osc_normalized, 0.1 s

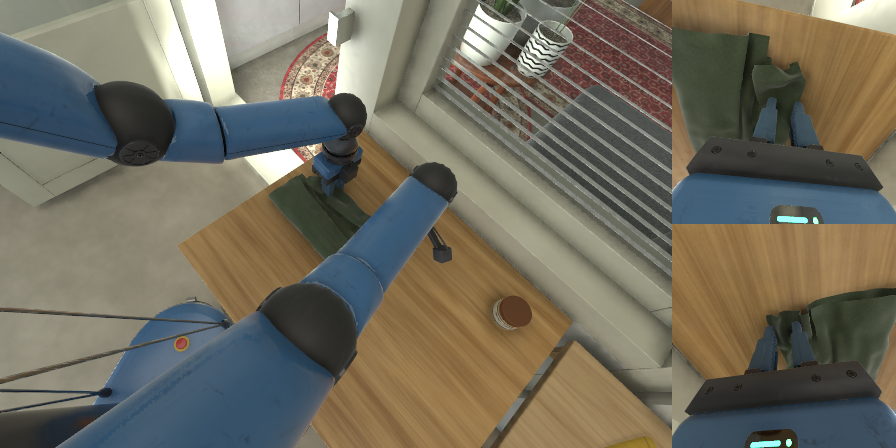R 619 -110 23, -1 0 -100, -100 0 1, 23. L 607 81 17, 0 0 -100, 100 0 0, 23. Base. Camera 293 -200 679, 35 27 -90, 76 -65 9

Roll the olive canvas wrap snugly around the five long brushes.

[0.001, -0.002, -0.019, 0.000, 0.000, 0.000, 0.51, 0.001, 0.000, -0.004, 0.000, 0.000, 0.000, 0.30, 0.000, 0.000, 0.000]
